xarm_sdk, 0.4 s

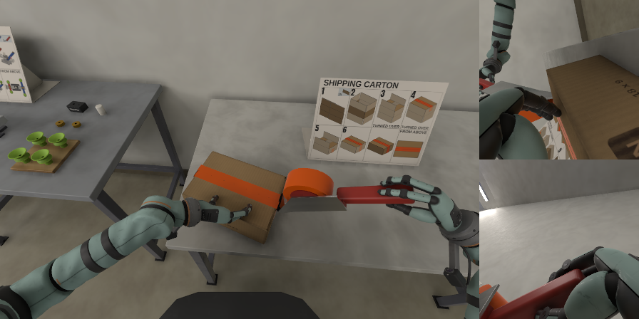R 321 -282 278, 57 75 -33, 14 31 94, 18, tips 14 19 105, 22 48 105, 3 52 105. L 385 22 114, 74 -36 -56, 39 92 -7, 81, tips 11 7 102, 18 -82 106, 3 -90 105. Base. Head 0 45. Camera 117 -1 620, 64 0 -77, 0 -100 0
right.set_servo_cartesian([321.1, -282.1, 278.4, 109.2, 4.0, 144.2])
right.set_gripper_position(191)
right.move_thumb(14.2, 19.3, 104.9)
right.move_index(22.2, 48.3, 104.5)
right.move_middle(2.9, 51.6, 105.0)
left.set_servo_cartesian([384.6, 21.9, 113.9, -173.2, 55.4, 162.5])
left.set_gripper_position(849)
left.move_thumb(11.1, 7.2, 102.3)
left.move_index(17.5, -82.3, 105.9)
left.move_middle(3.4, -89.6, 105.4)
base.move(0.0, 0.0, 0.0)
head.move(-0.1, 44.7)

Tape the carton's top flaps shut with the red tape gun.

right.set_servo_cartesian([323.2, -281.0, 272.8, 101.0, 2.6, 143.3])
right.set_gripper_position(32)
right.move_thumb(20.3, 54.6, 89.7)
right.move_index(16.9, 33.8, 97.1)
right.move_middle(3.8, 40.3, 99.1)
left.set_servo_cartesian([386.3, 23.1, 106.3, -175.4, 55.0, 160.8])
left.set_gripper_position(689)
left.move_thumb(16.9, 6.1, 103.0)
left.move_index(25.4, -74.9, 107.2)
left.move_middle(2.8, -89.3, 105.7)
base.move(0.0, 0.1, 0.0)
